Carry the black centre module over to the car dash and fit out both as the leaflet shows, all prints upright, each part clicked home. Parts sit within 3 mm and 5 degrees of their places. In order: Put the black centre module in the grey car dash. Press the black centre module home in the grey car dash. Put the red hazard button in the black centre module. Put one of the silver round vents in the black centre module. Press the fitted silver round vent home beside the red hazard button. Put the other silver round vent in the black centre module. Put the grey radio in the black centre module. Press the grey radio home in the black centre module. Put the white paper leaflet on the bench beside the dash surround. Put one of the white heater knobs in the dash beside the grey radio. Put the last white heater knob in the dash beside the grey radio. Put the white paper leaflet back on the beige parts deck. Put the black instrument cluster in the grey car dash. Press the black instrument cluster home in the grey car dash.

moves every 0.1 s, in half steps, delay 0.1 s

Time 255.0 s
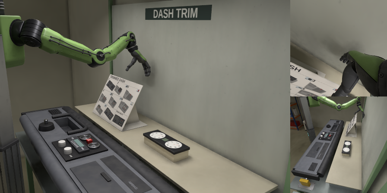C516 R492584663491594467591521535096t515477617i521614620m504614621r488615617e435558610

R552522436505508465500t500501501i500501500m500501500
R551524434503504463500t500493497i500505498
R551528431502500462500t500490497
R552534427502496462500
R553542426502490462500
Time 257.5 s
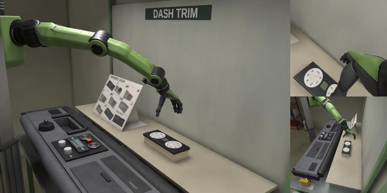C516 R528614564492600494576509564096t515480619i521614619m504615621r488615617e452529549

R497498497499500501500
hold
hold
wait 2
R500506500e500506500
R500522500e500522500
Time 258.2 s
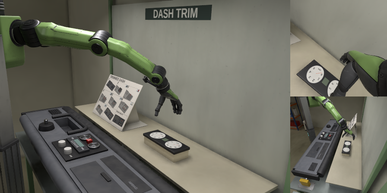C516 R527614563491599494576511564096t515480619i521614619m504615621r488615617e452529549

R500538500e500538500
R501550501e500544500
R501556501e500546497
R500552500e499546499
R501548499e499546499
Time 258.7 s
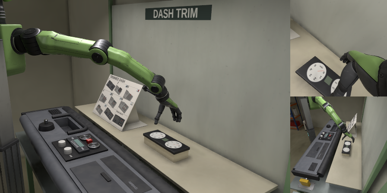C516 R527627563491599493577511563096t515480619i521614619m504615621r488615617e451541549

R503546500e500544500
R501542501e501544501
R501530501e501538504
hold
hold
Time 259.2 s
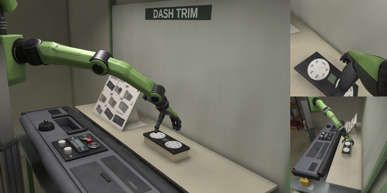C516 R527636563491599494576511564096t515480619i521614619m504615621r488615617e452551549

hold
hold
hold
R497520497499504496500
R494538497497506491500
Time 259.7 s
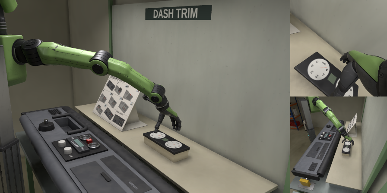C516 R527638563492599493577511563096t515480619i521614619m504615621r488615617e451551549

R493544498497506489500
R494540500497508486500
R494534500497508486500
R496528501499508487500
R497520500499506490500
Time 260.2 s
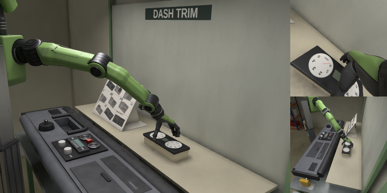C516 R526647563502600491582504558096t515480619i521614619m504615621r488615617e450553546

R500512500499504493500
hold
hold
hold
R499502501497500497500
R499504501493502496500
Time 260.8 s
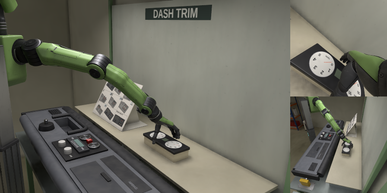C516 R526649563506599491583500556096t515480619i521614619m504615621r488615617e450554544

R499504501
R500502503497500497500
R500500503499500499500
R500500500
hold
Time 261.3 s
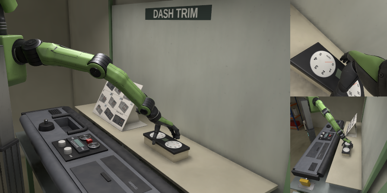C516 R526650563509599487584500555096t515480619i521614619m504615621r488615617e450553545

hold
hold
R500498500501500501500
R501496499504498504500
R500496497506498503500
hold
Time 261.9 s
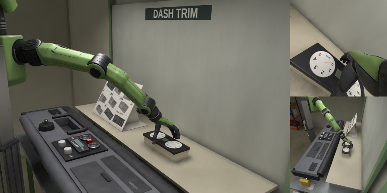C516 R526650563507599489583500555096t515480619i521614619m504615621r488615617e450554545

R497498500501500501500
hold
hold
hold
Rt500505502i500497502m500495502r500497502
Rt500512506i500489506m500487505r500489505
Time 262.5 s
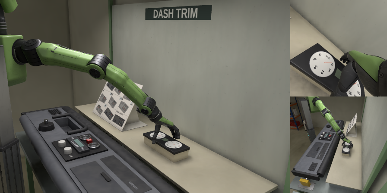C516 R526649563506599490583500555096t515481619i521613620m504614621r488614617e450554544

Rm500488504r500489504
Rt500509503i500487503m500490502r500489502
Rt500506501i500496501m500499500r500493501
R500500500t500514503i500493502m500495501r500497501
Rt501534504i499486504m500490501r500495501
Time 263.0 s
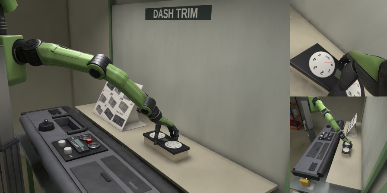C516 R526649563506599490583500556096t515490623i521603625m504602625r488602621e450554544

Rt501549500i499475504m500485500r500493501
Rm500486500
R503494503499492501500t502551500i499470504m500481500
R504486504499484504500
R506474509497476506500r500493501
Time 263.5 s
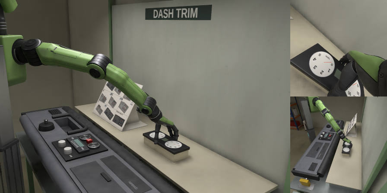C516 R526648563505599490580502560096t516491624i520603625m504601626r487601621e450554545

R503462511496470507500t500552499m501482499
R500454517496464507500
R498448521497462506500t499552499i500472503r501493501
R497446525500462506500
R495448527501462504500t498551500
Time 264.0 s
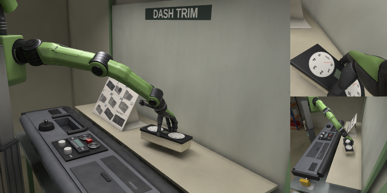C516 R527637568503599489556508582095t516491624i521602625m504601625r488601621e451551549

R492448530500462503500
R491446531501462501500
R488444534503462500500
R487444535503462500500
R485444537503462500500
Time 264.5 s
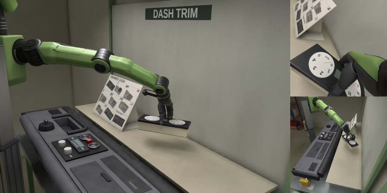C516 R525624576505600492523507597095t515490624i521601625m504600625r488601622e453548554

R485444537504464499500
R482444539504462499500t499553500i500475504m500483500
R480444539504462499500
R478444541504462499500
R478444541506462497500
